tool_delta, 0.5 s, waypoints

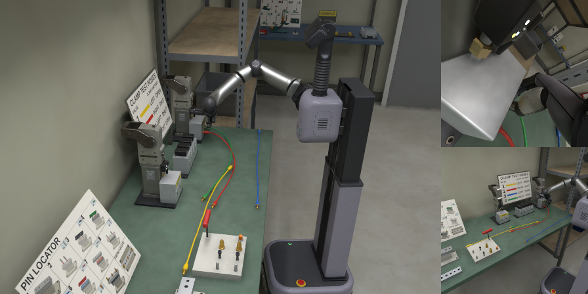R -54 992 2031, -6 100 1, 15 0 99, 10, tips 13 29 104, 20 52 106, 6 51 106, -9 37 47. Base. Camera 1893, 0 48 88, 100 -1 0

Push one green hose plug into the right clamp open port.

R499501501500500500515t499491500i500506500m499506500r500498504 B500500500
